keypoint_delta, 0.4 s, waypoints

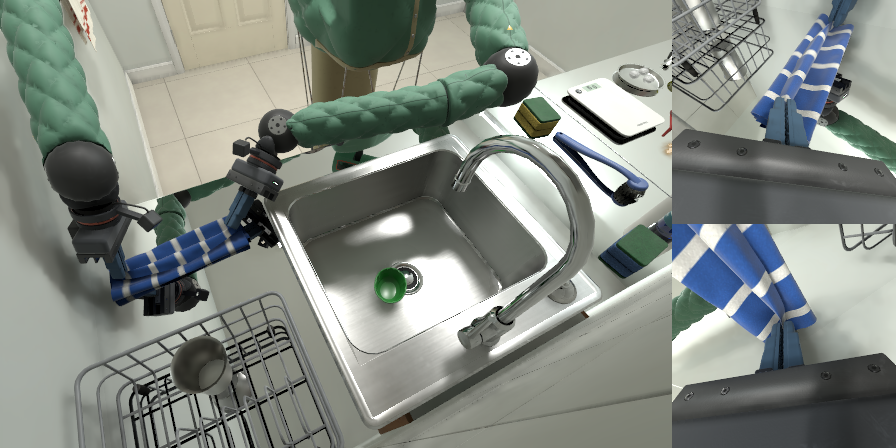R -371 603 289, -9 95 -30, 14 -28 -95, 2. L -182 602 400, -43 48 -77, -75 29 60, 2. Camera 806, 4 83 55, 100 -4 0

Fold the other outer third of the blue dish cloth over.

R500501500496507525503494480 L500500500482507515518493486
